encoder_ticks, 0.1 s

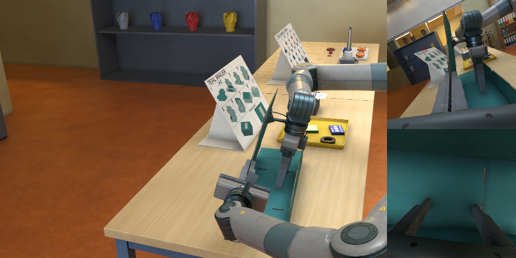R joints 82 21 -88 122 -109 95 -80, 504 -21 797, 20 0 -98, 0 -100 0, 90. L joints 69 68 -88 104 3 49 54, 555 196 940, 11 -99 3, -96 -11 -26, 2. Torso joints 578. Base. Camera 282 1271 1511, 35 -86 -38, -93 -35 -5
2983,2282,1043,3431,812,3128,1137,90,2834,2821,1050,3234,2086,2600,2661,2,578,0,0,2048

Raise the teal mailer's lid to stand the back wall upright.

2986,2291,1042,3448,808,3134,1149,74,2854,2803,1039,3198,2057,2649,2691,0,578,0,0,2048
